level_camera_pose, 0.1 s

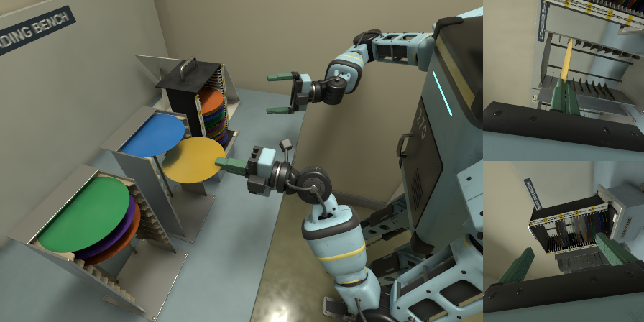R 77 434 695, -100 0 -6, 0 100 0, 110. L -65 407 374, -95 0 32, 0 100 0, 0. Base. Camera 694, -3 73 68, 100 4 0
R519609424400500494500600500110 L484602344405500532500600500000 B500500500

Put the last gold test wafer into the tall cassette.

L493602342405500532500600500000
